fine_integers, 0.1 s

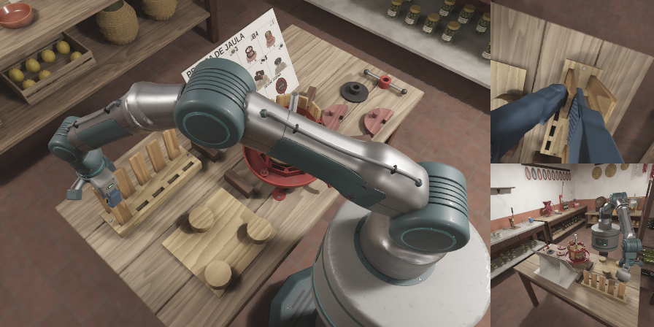R 672 282 163, 0 0 -100, 100 -6 0, 11. Base. Camera 98 430 1029, 35 -43 -83, -79 -62 -1
67184,28227,16324,22818,21580,26,1097,0,0,0

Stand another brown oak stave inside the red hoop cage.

67202,28133,18064,22797,21577,-38,1,-2,1,-1
